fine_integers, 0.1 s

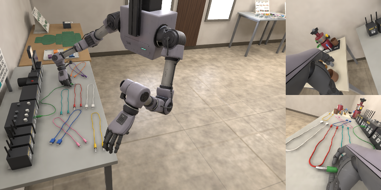R 244 -565 1, -30 17 -94, 63 77 -6, 14, tips 15 26 108, 23 66 109, 5 43 74, -11 40 66, -27 37 59. L 522 322 262, 0 0 -100, -100 0 0, 96, tips 15 12 123, 26 -106 124, 5 -106 125, -16 -106 122, -40 -102 103. Base. Camera 900 760 897, -63 -53 -57, -67 74 6
24396,-56451,95,-9486,-26230,-821,1397,1549,2581,10848,2267,6645,10916,500,4311,7378,-1128,3977,6575,-2697,3724,5915,52166,32151,26209,-22218,22211,0,9600,1515,1203,12308,2593,-10552,12440,500,-10631,12527,-1612,-10634,12169,-3974,-10210,10314,0,0,0

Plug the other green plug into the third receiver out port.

24398,-56407,-34,-9486,-26227,-815,1397,1555,2575,10850,2336,6699,10932,500,4284,7354,-1150,3975,6584,-2754,3727,5846,52167,32147,26210,-22225,22209,3,9600,1500,1198,12309,2592,-10543,12443,500,-10620,12530,-1612,-10633,12168,-3973,-10203,10318,19,-7,1
